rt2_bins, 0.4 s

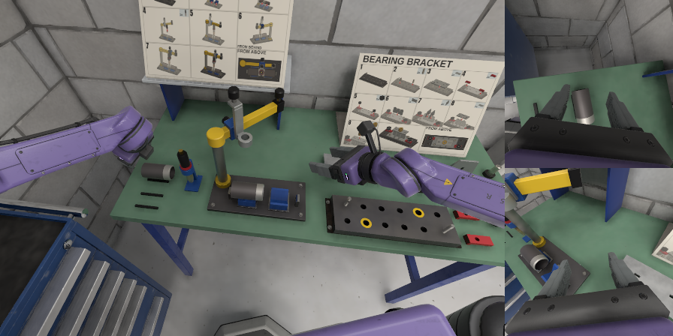R 488 -280 148, 72 36 -59, 47 -88 3, 70. L 636 222 115, 46 26 -85, 75 -62 22, 68. Base. Head -11 52. Camera 123 -14 643, 60 -12 -79, -19 -98 0

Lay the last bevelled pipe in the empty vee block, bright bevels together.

0 130 93 133 133 128 92 65 118 103 113 106 145 171 70 128 128 128 128 128
